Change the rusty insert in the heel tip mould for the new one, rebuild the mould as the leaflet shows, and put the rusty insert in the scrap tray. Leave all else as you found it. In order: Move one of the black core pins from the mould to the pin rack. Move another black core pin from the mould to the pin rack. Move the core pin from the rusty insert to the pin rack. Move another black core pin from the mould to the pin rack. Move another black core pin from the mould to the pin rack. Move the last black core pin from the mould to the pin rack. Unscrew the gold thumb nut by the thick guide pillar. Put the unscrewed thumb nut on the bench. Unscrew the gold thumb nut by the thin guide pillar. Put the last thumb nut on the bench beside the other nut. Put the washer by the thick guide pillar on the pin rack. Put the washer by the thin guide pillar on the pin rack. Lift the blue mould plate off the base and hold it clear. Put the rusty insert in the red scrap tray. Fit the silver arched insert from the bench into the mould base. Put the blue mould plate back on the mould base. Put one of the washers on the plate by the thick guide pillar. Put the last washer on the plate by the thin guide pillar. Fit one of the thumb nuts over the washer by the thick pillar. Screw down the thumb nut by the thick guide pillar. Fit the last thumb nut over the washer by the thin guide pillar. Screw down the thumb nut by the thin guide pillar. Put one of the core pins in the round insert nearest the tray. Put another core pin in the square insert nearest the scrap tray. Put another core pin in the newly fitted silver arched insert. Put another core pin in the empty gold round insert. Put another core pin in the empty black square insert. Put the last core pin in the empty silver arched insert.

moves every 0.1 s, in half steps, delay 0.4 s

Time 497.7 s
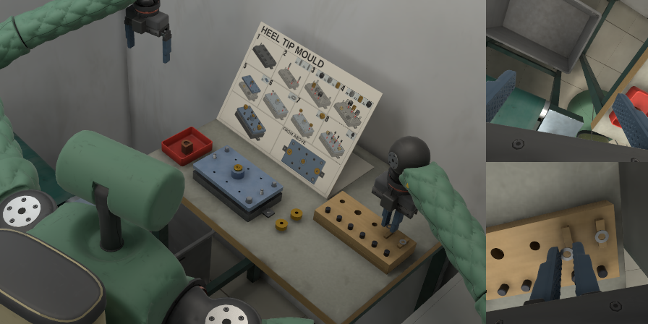C541 R601799541500600501569500427014e641771424 L451772667500600500584500445110e340761623

R421496526
R417496524
R415498524e496490577
R417498524 Le509498505
R421498526500500500497
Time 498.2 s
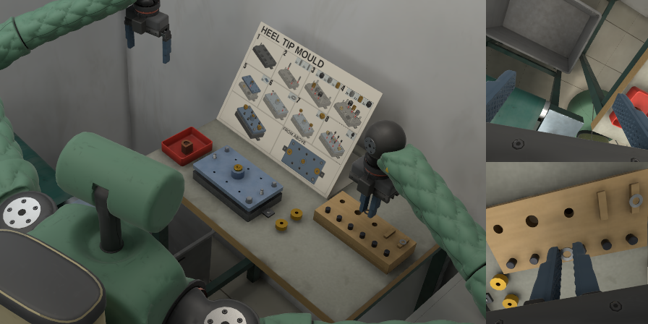C541 R584795548501600501569500427014e641768439 L451772667500600500584500445110e340761624

R422496529502500501497
R424500528502500501497
R426496525
R422496525
R420496528500500500497
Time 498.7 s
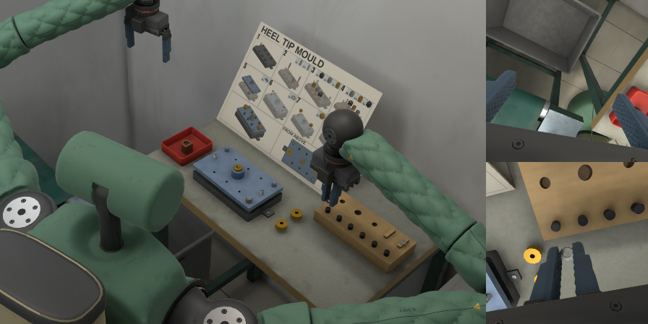C541 R562795555501600501569500427014e640764459 L451772667500600500584500445110e340761623

R420498528500500500497e473490587
R422498525500500500497
R430502518
R441506514
R460514511
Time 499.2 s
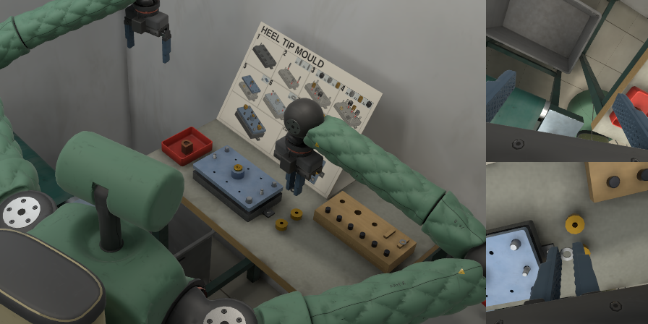C541 R544795563501600501569500427014e636762476 L451772667500600500584500445110e340761623

R478520507501500503497
R490520502
R496516498502500501497
R498508499
R501502498500500500500
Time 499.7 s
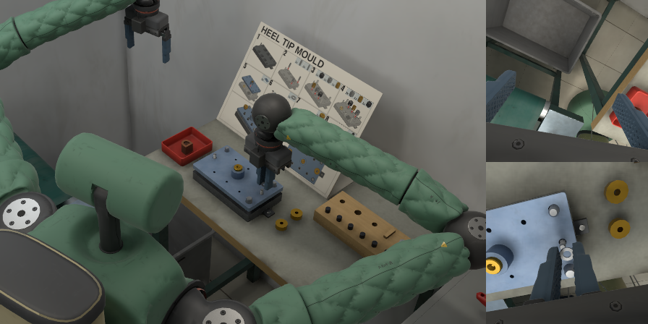C541 R529798568501600501569500427014e629760494 L451772667500600500584500445110e341761624

R501498498
hold
hold
R501496498500500500497
R501496498500500500497
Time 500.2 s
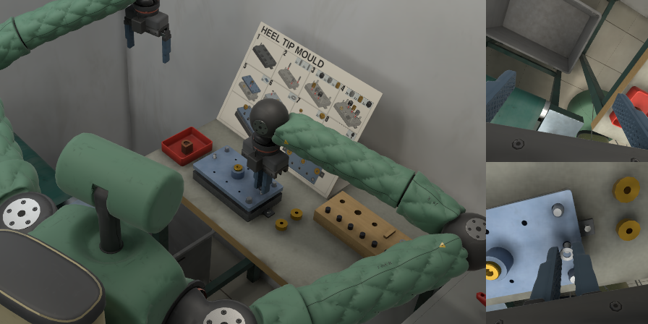C541 R528801568501600501569500427014e629762495 L451772667500600500584500445110e340761623

R502498496500500500497
R504500497500500500497
R503500499500500500497
R503498499500500500497
R501498498500500500497
hold
R499498497502500501497
R500498496502500501497
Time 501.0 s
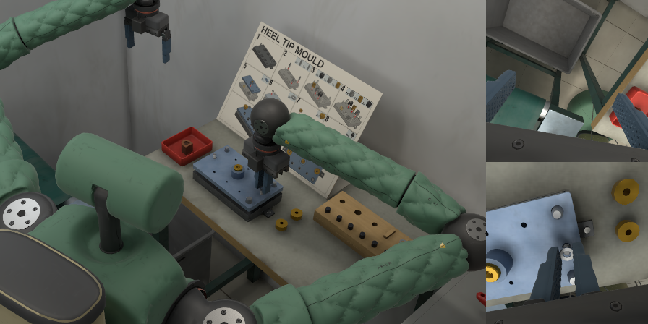C541 R528801569501600500569500427014e629763495 L451772667500600500584500445110e340761624

hold
hold
hold
hold
R499498497
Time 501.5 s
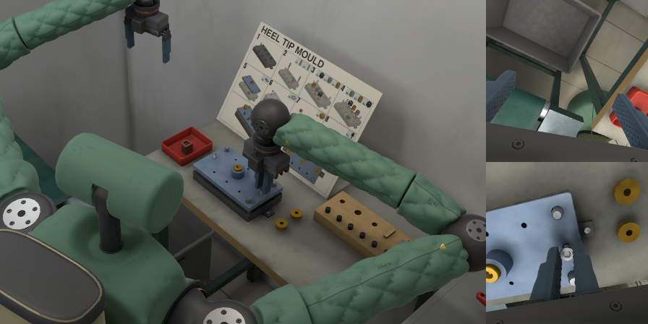C541 R528801568500600501569500427014e629763495 L451772667500600500584500445110e340761624

R499500497500500500497
R501502498500500500497
R501502498500500500497
R501500498500500500497
R499500497
R499502497
R501502498
R501502498
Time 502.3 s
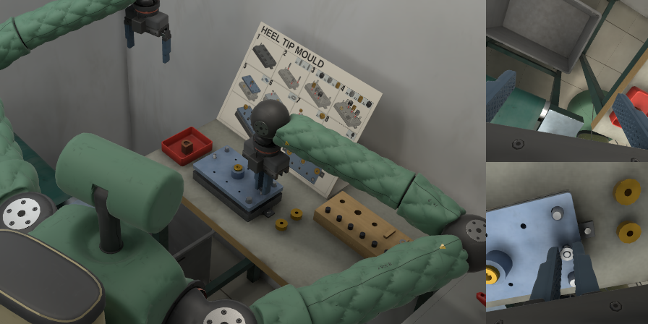C541 R528802568500600501569500427014e629763495 L451772667500600500584500445110e340761624

R501502498
R502504496
R502504496
R499504497
hold
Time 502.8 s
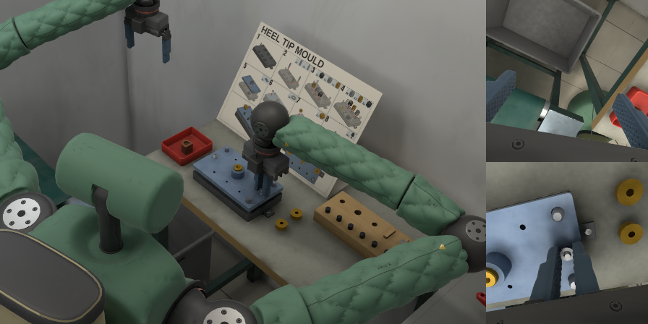C541 R528803569500600501569500427014e629764495 L451772667500600500584500445110e340761624

R501500498501500498497
R501498498501500498497
R501498498500500500497
R501498498500500500497
hold
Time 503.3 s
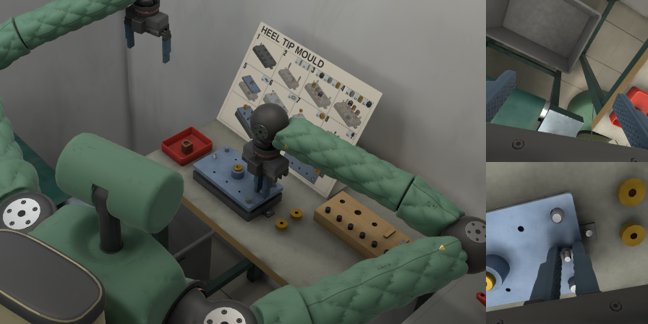C541 R528805569501600501569500427014e629765495 L451772667500600500584500445110e340761624

R502496496500500500497
hold
R499498497502500501497
R499498497
hold
R501496498500500500515
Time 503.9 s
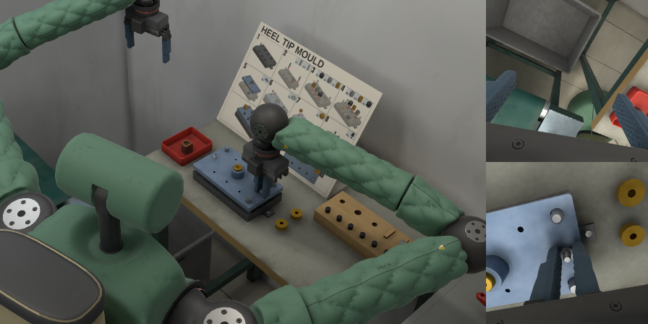C541 R528804568501600500569500427014e629765495 L451772667500600500584500445110e340761624

R501498498500500500511
hold
hold
hold
hold
